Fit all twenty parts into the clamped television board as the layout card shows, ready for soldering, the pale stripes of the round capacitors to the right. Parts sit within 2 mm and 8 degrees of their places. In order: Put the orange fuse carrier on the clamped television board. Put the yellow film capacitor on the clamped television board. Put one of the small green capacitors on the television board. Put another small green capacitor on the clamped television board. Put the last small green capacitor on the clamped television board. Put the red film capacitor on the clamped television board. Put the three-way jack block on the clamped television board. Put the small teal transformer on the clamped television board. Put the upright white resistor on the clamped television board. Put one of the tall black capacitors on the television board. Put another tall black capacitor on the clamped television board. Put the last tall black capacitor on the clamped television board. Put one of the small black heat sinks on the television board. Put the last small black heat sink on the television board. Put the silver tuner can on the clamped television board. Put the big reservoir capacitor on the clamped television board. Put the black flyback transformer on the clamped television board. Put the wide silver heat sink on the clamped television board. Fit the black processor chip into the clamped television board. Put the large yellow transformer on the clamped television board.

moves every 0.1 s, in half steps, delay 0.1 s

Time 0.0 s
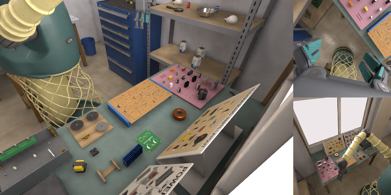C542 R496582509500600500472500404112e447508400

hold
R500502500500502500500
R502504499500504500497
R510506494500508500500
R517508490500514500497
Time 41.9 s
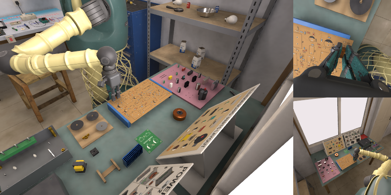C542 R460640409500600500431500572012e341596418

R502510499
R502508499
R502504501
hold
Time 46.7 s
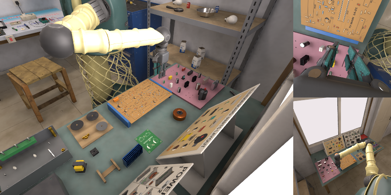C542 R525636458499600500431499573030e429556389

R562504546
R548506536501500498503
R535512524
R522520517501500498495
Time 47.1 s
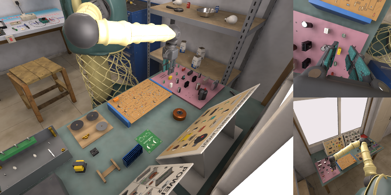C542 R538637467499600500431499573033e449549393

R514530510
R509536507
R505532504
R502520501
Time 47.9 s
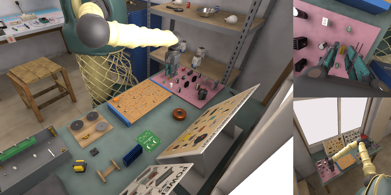C542 R542646470500600500431500573028e457551394

R499502502500498500503
R501508502500498500496
R503516503
R503522503500500500495e510512501
R502520501
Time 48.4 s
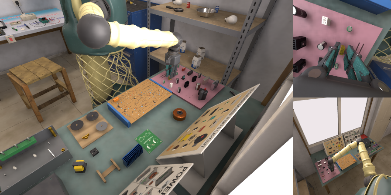C542 R543648470500600500431500572024e458551395

R500514500
hold
hold
R500498500498500499486
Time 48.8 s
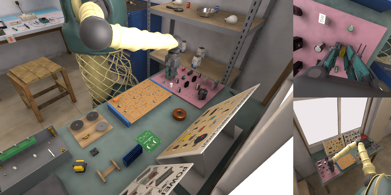C542 R543651470500600500431500572022e458553394

R500500500
hold
hold
R499500502500500500496
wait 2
R500492500
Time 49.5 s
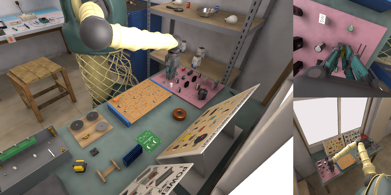C542 R543651470500600499431500572012e459553395

R500482500
R501464502
R501450502
R496446499
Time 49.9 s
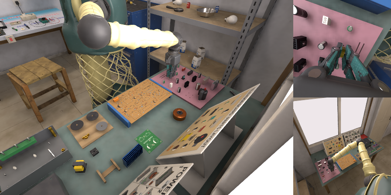C542 R543646470500600500431501572012e457551394

R487448494
R474460482
R460474472e436514484
R441490459
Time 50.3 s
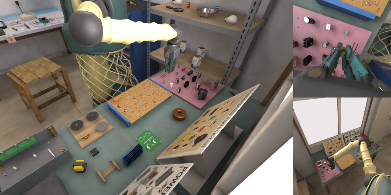C542 R539636468500600500431501572012e451548393

R427500449
R421502443
R415504441499502502500
R413500438
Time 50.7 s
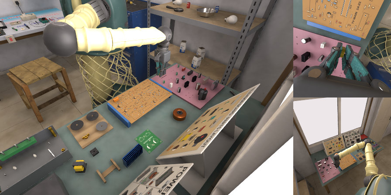C542 R523636456501600500431500572012e429556389

R413500440
R413498440e370558513
R413498440
R415498441
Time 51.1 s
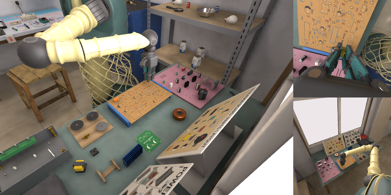C542 R505635443501600500431500573012e400569389

R417500441e383562538
R417502441
R419502442
R426502446
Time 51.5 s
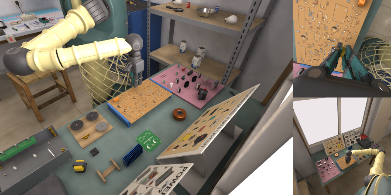C542 R486635430501600500431500573012e373583398

R436500453
R452504464
R466508474
R478516483
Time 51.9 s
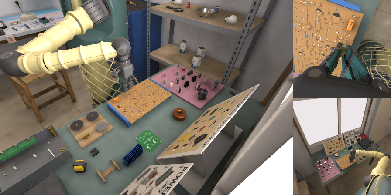C542 R474636421500600500431500573012e356592408

R486522490
R493524496
R496520499
R500510500
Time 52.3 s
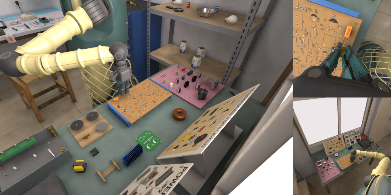C542 R471641419500600500431500573012e352594410

hold
R499500502
hold
hold
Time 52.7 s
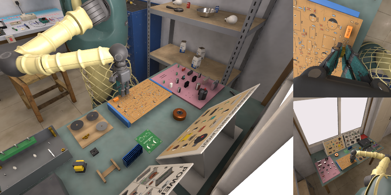C542 R471642419500600500431500573012e351594411

hold
R500500500
R501502498
R501504498
R502506501
R502508501500500500500
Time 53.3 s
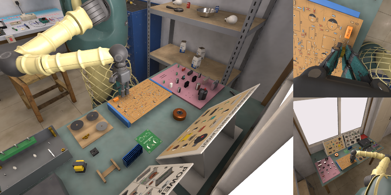C542 R471642419500600500431500573012e351594411

R502508501
R502510501
R500510500
hold
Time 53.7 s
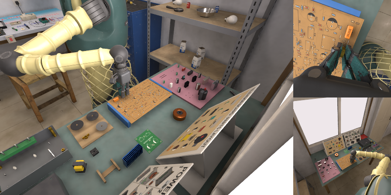C542 R471644419499600500431500572012e352593410

hold
R502504501500500500514
R502504501500500500509
hold
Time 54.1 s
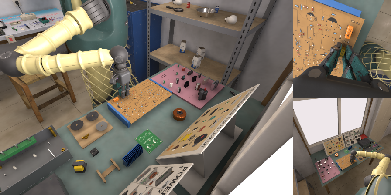C542 R471644419500600500431500572025e351593411

R500498500
hold
hold
hold
R502492501
